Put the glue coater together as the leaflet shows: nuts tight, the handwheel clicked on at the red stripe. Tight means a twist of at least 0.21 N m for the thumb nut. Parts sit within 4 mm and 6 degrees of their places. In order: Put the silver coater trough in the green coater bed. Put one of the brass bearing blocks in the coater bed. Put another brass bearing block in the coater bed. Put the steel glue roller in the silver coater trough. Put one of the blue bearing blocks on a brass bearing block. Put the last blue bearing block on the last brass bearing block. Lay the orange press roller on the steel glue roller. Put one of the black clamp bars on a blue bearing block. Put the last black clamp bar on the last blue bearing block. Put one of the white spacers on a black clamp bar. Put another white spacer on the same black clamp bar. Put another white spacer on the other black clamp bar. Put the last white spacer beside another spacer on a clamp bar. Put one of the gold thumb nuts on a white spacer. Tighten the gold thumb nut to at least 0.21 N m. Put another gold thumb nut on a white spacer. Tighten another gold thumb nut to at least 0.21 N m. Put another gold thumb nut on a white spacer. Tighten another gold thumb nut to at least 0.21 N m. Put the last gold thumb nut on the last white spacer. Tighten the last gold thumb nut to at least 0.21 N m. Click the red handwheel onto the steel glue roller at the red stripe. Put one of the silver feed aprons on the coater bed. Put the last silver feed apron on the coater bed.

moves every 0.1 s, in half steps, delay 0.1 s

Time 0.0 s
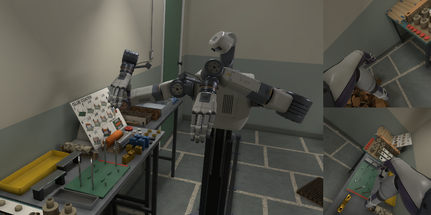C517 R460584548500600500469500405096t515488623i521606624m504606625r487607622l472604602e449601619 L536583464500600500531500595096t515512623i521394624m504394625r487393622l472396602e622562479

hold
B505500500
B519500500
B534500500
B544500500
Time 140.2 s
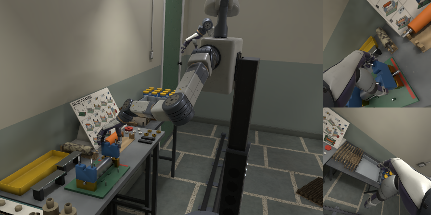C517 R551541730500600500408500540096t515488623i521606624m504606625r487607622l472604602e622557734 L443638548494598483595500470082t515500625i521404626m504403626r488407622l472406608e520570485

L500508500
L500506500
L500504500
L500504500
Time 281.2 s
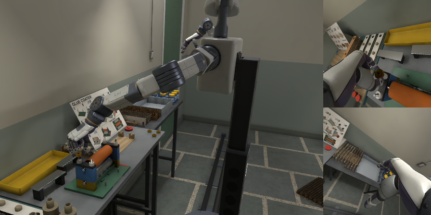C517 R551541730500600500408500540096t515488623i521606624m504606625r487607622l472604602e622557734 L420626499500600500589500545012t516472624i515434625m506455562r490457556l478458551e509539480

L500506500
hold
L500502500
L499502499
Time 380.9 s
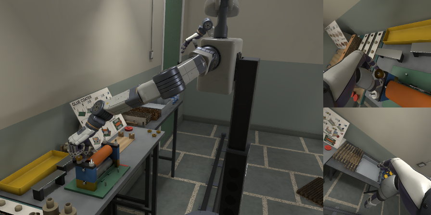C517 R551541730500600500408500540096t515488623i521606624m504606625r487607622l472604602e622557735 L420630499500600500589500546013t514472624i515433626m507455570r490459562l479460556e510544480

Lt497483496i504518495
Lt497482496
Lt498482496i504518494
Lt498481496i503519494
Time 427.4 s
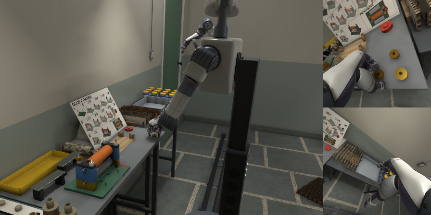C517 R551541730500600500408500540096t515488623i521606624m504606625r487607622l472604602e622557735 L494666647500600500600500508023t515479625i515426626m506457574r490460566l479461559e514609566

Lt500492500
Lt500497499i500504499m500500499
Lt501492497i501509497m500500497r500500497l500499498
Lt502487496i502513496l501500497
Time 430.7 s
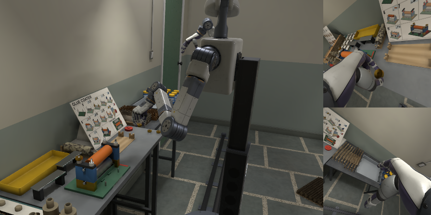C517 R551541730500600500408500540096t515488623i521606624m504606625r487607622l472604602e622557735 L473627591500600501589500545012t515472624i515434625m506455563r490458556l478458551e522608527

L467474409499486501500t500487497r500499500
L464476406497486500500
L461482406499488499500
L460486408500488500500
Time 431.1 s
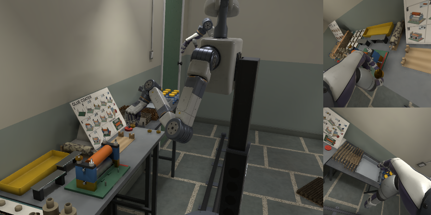C517 R551541730500600500408500540096t515488623i521606624m504606625r487607622l472604602e622557735 L465622571500600500585500553012t514472624i515434625m506455563r490457556l478458551e525604516

L461492409499490501500e513468439
L463496408499490501500e515466441
L463496405500488500500e518466446
L462496403500488500500
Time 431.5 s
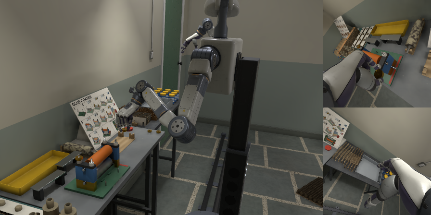C517 R551541730500600500408500540096t515488623i521606624m504606625r487607622l472604602e622557735 L457620552500600500580500560012t514472624i515434625m506455563r490457556l478458551e528597504

L462498403499490501500
L464500403499490501500
L463500405499488501500
L463498408500488500500e507476473
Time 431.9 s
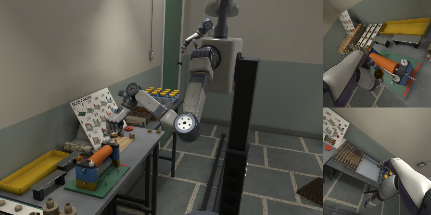C517 R551541730500600500408500540096t515488623i521606624m504606625r487607622l472604602e622557735 L449620531500600500575500566012t514472624i515434625m506455563r490457556l478458551e532592497

L461498409500490500500e503476475
L463496410499490501500e502480479
L467496415499490501500e500484486
L471498422499492501500e497486489
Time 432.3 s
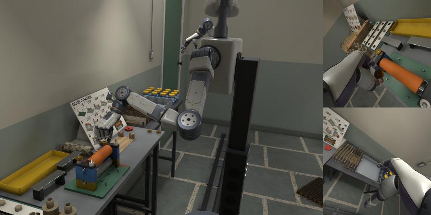C517 R551541730500600500408500540096t515488623i521606624m504606625r487607622l472604602e622557735 L441620512500600500570500571012t514472624i515434625m506455563r490457556l478458551e532587492

L475502432500492500500e496488490
L478504443500492500500e494490494
L482510456
L488518470499498501500
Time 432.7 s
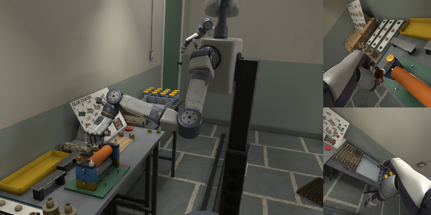C517 R551541730500600500408500540096t515488623i521606624m504606625r487607622l472604602e622557734 L436620498500600500566499575012t514472624i515434625m506455563r490457556l478458551e531585491

L495522486499498501500t502486496
L497516497
L500510500
hold
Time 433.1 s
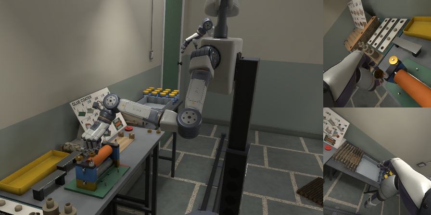C517 R551541730500600500408500540096t515488623i521606624m504606625r487607622l472604602e622557734 L434624495500600500565500576012t514472624i515434625m506455563r490457556l478458551e531586492

hold
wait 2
L496500499
L496502499
hold
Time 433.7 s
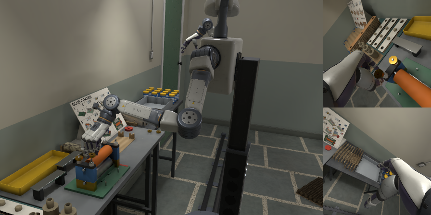C517 R551541730500600500408500540096t515488623i521606624m504606625r487607622l472604602e622557734 L434625495500600500565500576012t514472624i515434625m506455563r490457556l478458551e531586492

L500504500
L501506499
L501506499
L501506499
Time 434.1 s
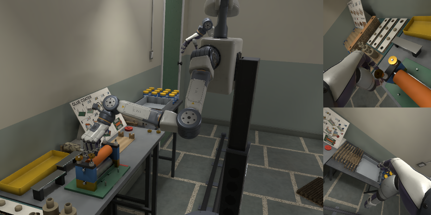C517 R551541730500600500408500540096t515488623i521606624m504606625r487607622l472604602e622557734 L434626495500600500565500576012t514472624i515434625m506455563r490457556l478458551e531586492

L500506500
L500506500
L499506501
L499508501
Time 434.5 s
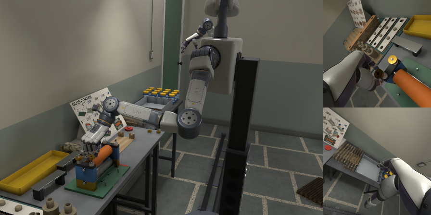C517 R551541730500600500408500540096t515488623i521606624m504606625r487607622l472604602e622557734 L434627495500600500565500576012t514472624i515434625m506455563r490457556l478458551e531587492

L499508501
L500506503
hold
L501502501
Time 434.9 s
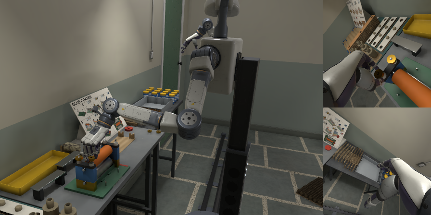C517 R551541730500600500408500540096t515488623i521606624m504606625r487607622l472604602e622557734 L434628495500600500565500576012t514471624i515434625m506455563r490457556l478458551e531587493

L500504500
hold
L500502500
L500502500t503487497
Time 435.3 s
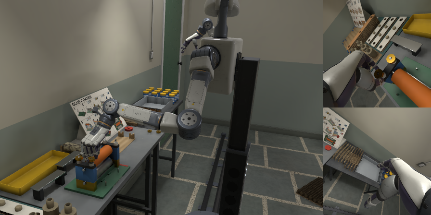C517 R551541730500600500408500540096t515488623i521606624m504606625r487607622l472604602e622557734 L434629495500600500565500576012t514471624i515434625m506455563r490457556l478458551e531587493

L500504500
L500504500
hold
L499504501
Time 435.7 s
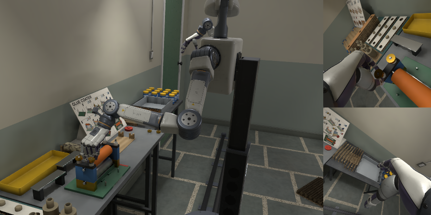C517 R551541730500600500408500540096t515488623i521606624m504606625r487607622l472604602e622557734 L434630495500600500565500576012t515471624i515434625m506455563r490457556l478458551e531587493

hold
L500500500
hold
hold
hold
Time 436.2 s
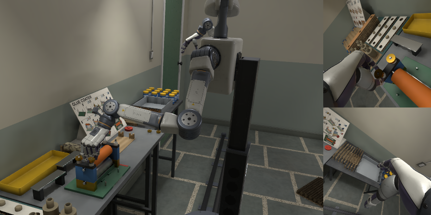C517 R551541730500600500408500540096t515488623i521606624m504606625r487607622l472604602e622557734 L434629495500600500565500576012t514471624i515434625m506455563r490457556l478458551e531587493

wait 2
L499500501t501488497i502511497
Lt500499499i500501499m500500502r500500501l500500501
Lt500505500i500495500r500501502l500501502
Lm500500503r500501503
Ll501501502
Lm500500502r500500502l501500502
Lm500500502
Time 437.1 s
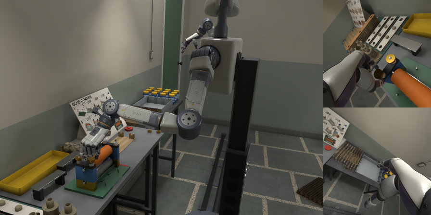C517 R551541730500600500408500540096t515488623i521606624m504606625r487607622l472604602e622557734 L434630495500600500565500576019t514476624i515429625m506455567r490458560l479459554e531587493

Lt500497500i500503500r500500501
Lt501491499i501509499r500500501l500500501
Lt501485497i501515497m500500501
Lt501485497i502515497r500500501
Lt498486497m500500501
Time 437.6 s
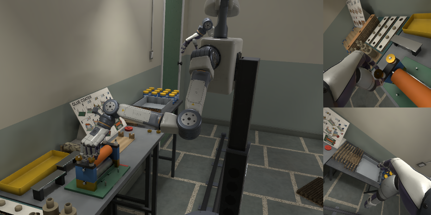C517 R551541730500600500408500540096t515488623i521606624m504606625r487607622l472604602e622557734 L434630495500600500565500576012t515471624i515434625m506455568r490458561l478459555e531587493

Lt497486497i503514497m500500501
Li504514496
Lt497485496i505515495m500500501l500500501
Lt497484496i505516495
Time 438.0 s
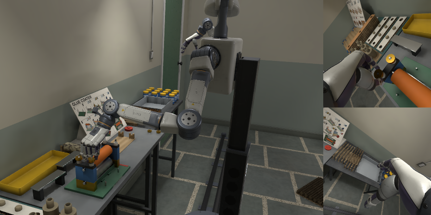C517 R551541730500600500408500540096t515488623i521606624m504606625r487607622l472604602e622557734 L434629495500600500565500576011t510471624i519434625m506455569r490458561l478459556e531587493

Lt498483497i503516496
Lt500482497i502515496
Lt502482498i500515496r500500501
Li498515496
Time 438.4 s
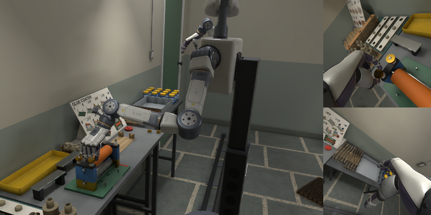C517 R551541731500600500408500540096t515488623i521606624m504606625r487607622l472604602e622557734 L434629495500600500565500576004t502467624i527439625m506455569r490458562l478459556e531587493

Lt496499500i503500500
Lt495502500i504498500
Lt498503500i503496500
L500502500t504506500i497494500
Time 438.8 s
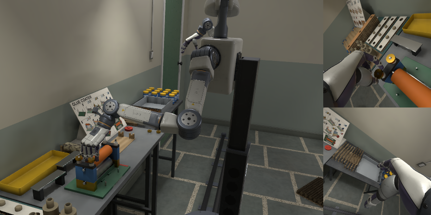C517 R551541730500600500408500540096t515488623i521606624m504606625r487607622l472604602e622557734 L434630495500600500565500576006t497468624i531438625m506455569r490458562l478459556e531587493

Lt511508500i490492500
Lt515507500i486493500
Lt512503499i488497499
Lt507496499i493504499
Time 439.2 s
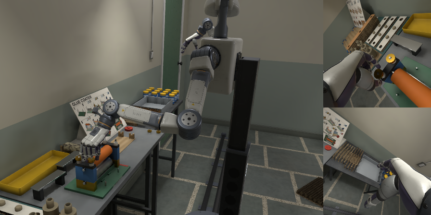C517 R551541730500600500408500540096t515488623i521606624m504606625r487607622l472604602e622557734 L434630495500600500565500576017t512475624i518430625m506455569r490458562l478459556e531588493

Lt503489498i498512498
Lt502485497i501515497
Lt499486497i503515497
Lt498487497
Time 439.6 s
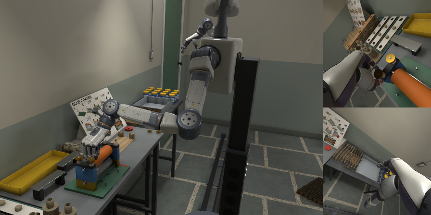C517 R551541730500600500408500540096t515488623i521606624m504606625r487607622l472604602e622557734 L434630495500600500565500576012t514471624i515433625m506455569r490458562l478459556e531588493

Lt498486496i504514496
Lt497485497i504515496
Lt497484497i504515496
Lt498483497i503516496
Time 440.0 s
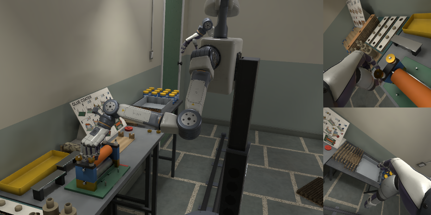C517 R551541730500600500408500540096t515488623i521606624m504606625r487607622l472604602e622557734 L434630495500600500565500576010t508470624i521435625m506455569r490458562l478459556e531588493

Lt499483497i502516496
Lt501483497i501516495
Lt503483497i499516495
Lt497497500i503502500
